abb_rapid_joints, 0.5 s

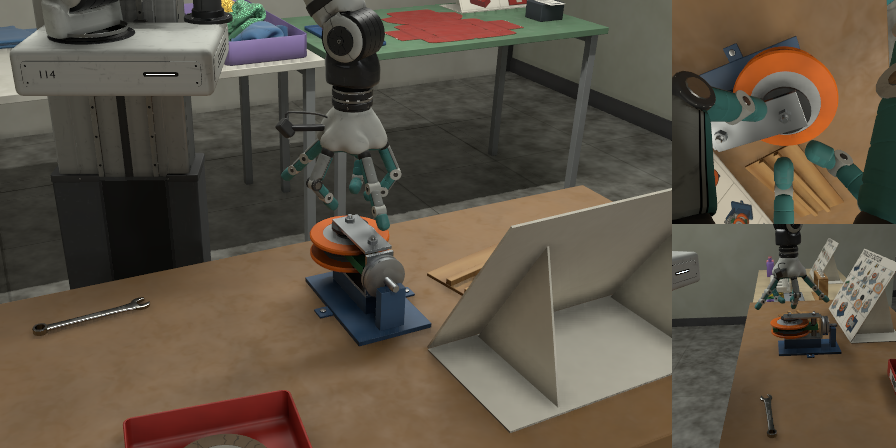R joints -58 37 107 0 36 -70, 333 439 153, 0 0 -100, -62 78 0, 44, tips 0 -36 138, 113 -37 129, 16 21 133, -16 22 133, -111 -36 131. Torso joints 861. Camera 1439 381 664, -89 3 -45, 3 100 1
MoveAbsJ [-58.1,36.6,107.0,-0.2,36.0,-70.3], vmax, fine, tool0;
g_MoveTo 43.7;
Set_thumb [0.0,-35.7,137.8];
Set_index [112.9,-36.5,129.2];
Set_middle [16.1,21.5,133.0];
Set_ring [-16.1,21.7,133.2];
Set_little [-110.7,-36.3,131.1];
Set_torso [861.2];

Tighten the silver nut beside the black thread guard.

MoveAbsJ [-58.1,38.0,106.6,-0.2,35.3,-52.8], vmax, fine, tool0;
g_MoveTo 25.1;
Set_thumb [0.0,-21.6,133.0];
Set_index [112.9,-36.4,129.3];
Set_middle [11.6,15.7,132.8];
Set_ring [-12.1,16.7,133.2];
Set_little [-112.8,-37.1,128.8];
